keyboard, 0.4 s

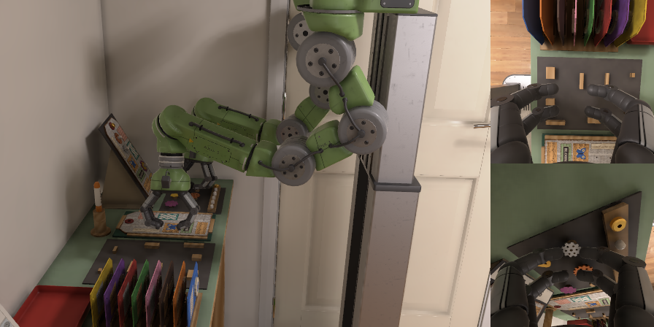R -150 714 1578, -13 95 -28, 91 0 -42, 21, tips 18 -19 130, 18 17 130, -18 13 129, -18 -13 128. L -168 622 1139, -1 95 -31, -100 0 4, 37, tips 18 27 130, 18 -26 131, -18 -26 131, -18 26 131. Base. Camera 727, 1 37 93, 100 -2 0

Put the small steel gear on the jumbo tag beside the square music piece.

R> r5 x15 L> x1
